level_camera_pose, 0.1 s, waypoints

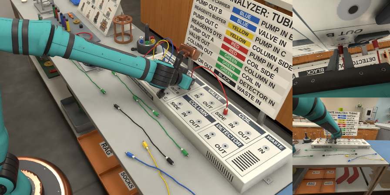R 178 688 910, 58 57 59, -71 0 70, 13. Camera 769, 0 65 76, 100 0 0
R545672477558557559429500570013

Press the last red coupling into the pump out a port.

R545673478558557558429500571015
